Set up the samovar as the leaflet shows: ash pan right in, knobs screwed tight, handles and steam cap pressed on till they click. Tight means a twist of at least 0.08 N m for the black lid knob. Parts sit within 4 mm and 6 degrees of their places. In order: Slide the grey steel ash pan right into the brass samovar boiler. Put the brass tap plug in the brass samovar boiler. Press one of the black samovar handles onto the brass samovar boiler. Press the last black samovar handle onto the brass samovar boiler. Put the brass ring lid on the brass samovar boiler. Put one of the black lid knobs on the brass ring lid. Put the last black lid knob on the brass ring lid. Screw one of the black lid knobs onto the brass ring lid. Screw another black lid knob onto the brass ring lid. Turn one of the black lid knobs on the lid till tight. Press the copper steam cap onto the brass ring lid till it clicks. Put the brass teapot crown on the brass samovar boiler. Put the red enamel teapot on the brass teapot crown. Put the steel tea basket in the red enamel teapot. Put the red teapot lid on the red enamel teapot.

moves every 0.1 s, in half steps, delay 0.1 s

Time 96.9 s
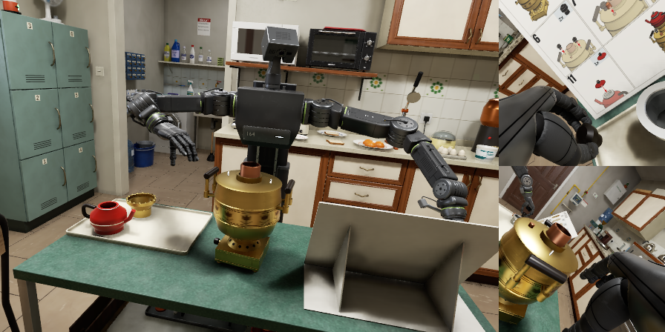C516 R459563459531593479577462449081t512492604i518583606m503587605r489587603l476587586e403537548 L657618445500600500503500600019t513476604i521444605m505443605r492466550l483467545e646542534

hold
L497490503r500499499l500499499
L497480503
L490458498500502500500
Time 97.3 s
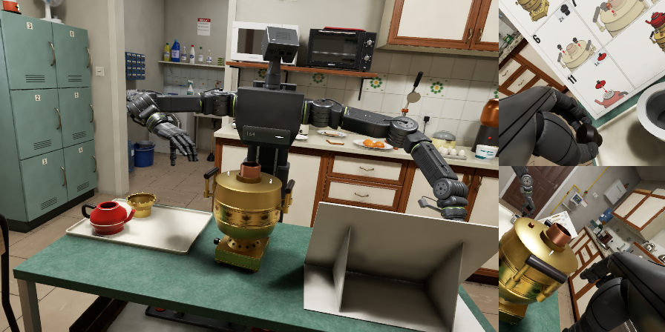C516 R459563459531593479577463449081t512492604i518583606m503587605r489587603l476587586e403537548 L656617445500600500503500600019t513476604i521444605m505443605r492466549l482467544e646541534

L477434492500504500500
L455414482500506500500r499499499l500499499
L435404473500506500500
L419402466499508502500
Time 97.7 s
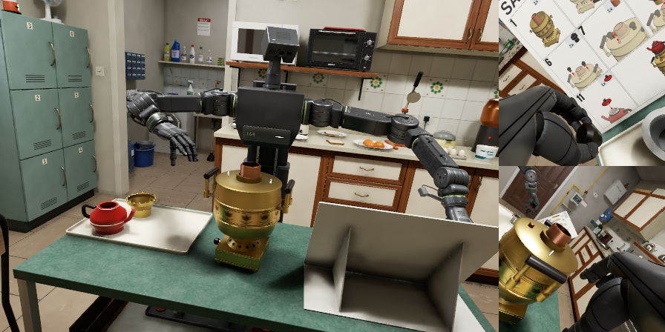C516 R459563459531593479577463449081t512492604i518583606m503587605r489587603l476587586e403537548 L652606443500600500505500600019t513476604i521444605m505443605r492465548l482465543e647539536

L412402461499510502500
L407406463499510502500
L401408467499512502500
L396410469498512504500
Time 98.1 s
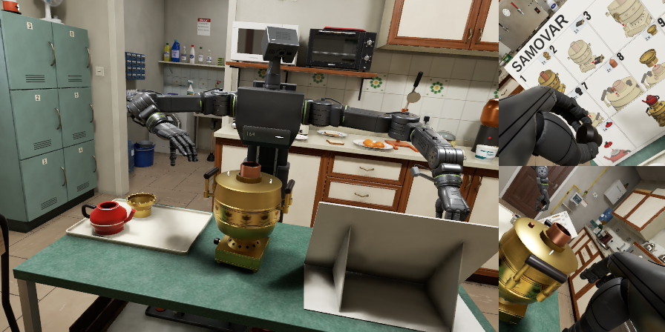C516 R459563458531593479577463449081t512492604i518583606m503587605r489587603l476587586e403537548 L636589436499600499511501599019t513475604i521444605m505443605r491465547l482465543e646536534

L395412470498512504500
L391420475498514504500
L385426479497514503500e472476455
L379432485497514503500
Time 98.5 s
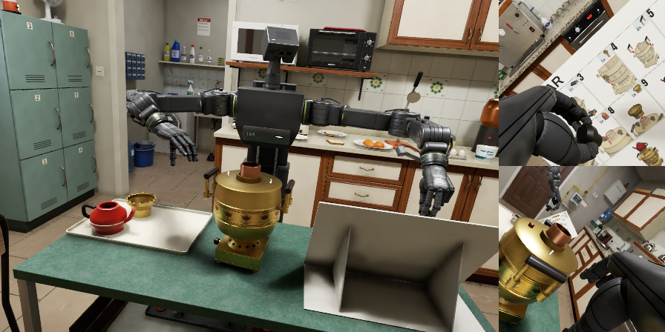C516 R459563459531593479577463449081t512492604i518583606m503587605r489587603l476587586e403537548 L620576431498600499517502599019t513475604i521444605m505443605r491465547l482465543e643533527

L376434493498514504500
L377440500499514502500
L378444504499514502500
L375452510499514502500
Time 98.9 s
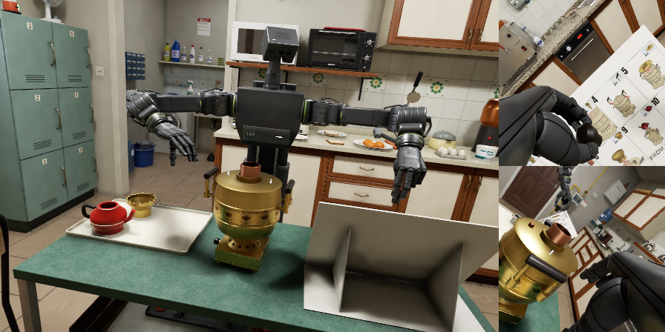C516 R459563459531593479577463449081t512492604i518583606m503587605r489587603l476587586e403537548 L599564429496600498525503597019t513475604i521444605m505443605r491465547l482465543e638529520

L373456515499516502500e460474458
L373460520499516502500
L374462522498514499500
L372464526498514499500
